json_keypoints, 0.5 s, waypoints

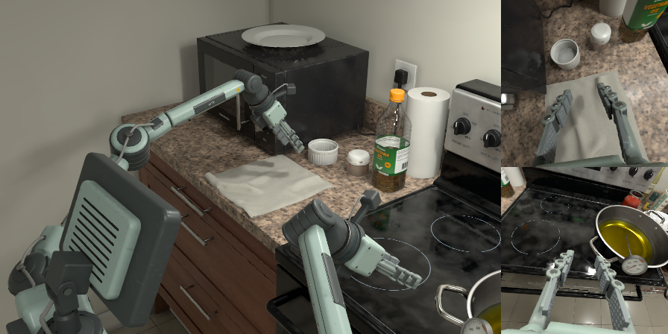R 573 -215 174, 77 -6 -63, -8 -100 0, 44. L 816 415 107, 56 0 -83, 0 -100 0, 52. Camera -81 -768 804, 48 74 -46, 84 -55 -2
{"right": {"points": [480.6, -207.1, 249.6, 576.0, -182.8, 173.9, 570.6, -246.7, 173.7]}, "left": {"points": [748.5, 414.9, 206.1, 815.8, 379.2, 106.7, 815.9, 450.8, 106.9]}}

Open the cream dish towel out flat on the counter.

{"right": {"points": [515.6, -57.5, 244.9, 594.9, -4.9, 165.0, 611.0, -67.1, 165.9]}, "left": {"points": [767.9, 391.1, 180.4, 835.3, 355.6, 81.0, 835.4, 427.2, 81.2]}}
